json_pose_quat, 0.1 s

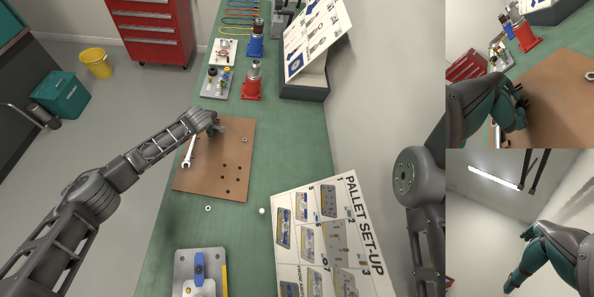R 605 -151 1692, 90 23 -37, 38 -1 92, 96, tips 15 -12 123, 21 106 124, 4 106 125, -13 107 122. L 701 106 919, 0 0 -100, -100 7 0, 9, tips 18 -29 107, 18 -63 108, 6 -44 68, -10 -40 60. Base. Head 6 60. Camera 226 7 1597, 49 5 -87, 11 -99 0
{"right": {"position": [0.605, -0.151, 1.692], "rotation": [0.321, 0.541, 0.626, 0.461], "gripper": 0.096, "thumb": [0.015, -0.012, 0.123], "index": [0.021, 0.106, 0.124], "middle": [0.004, 0.106, 0.125], "ring": [-0.013, 0.107, 0.122]}, "left": {"position": [0.701, 0.106, 0.919], "rotation": [0.000, -0.681, 0.732, 0.000], "gripper": 0.009, "thumb": [0.018, -0.029, 0.107], "index": [0.018, -0.063, 0.108], "middle": [0.006, -0.044, 0.068], "ring": [-0.010, -0.040, 0.060]}, "base": [0.000, 0.000, 0.000], "head": [0.110, 1.050]}

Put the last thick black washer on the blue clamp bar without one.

{"right": {"position": [0.604, -0.151, 1.692]}, "left": {"position": [0.701, 0.106, 0.922], "gripper": 0.000, "thumb": [0.017, -0.031, 0.105], "index": [0.019, -0.059, 0.106], "middle": [0.006, -0.044, 0.066], "ring": [-0.010, -0.041, 0.058]}}
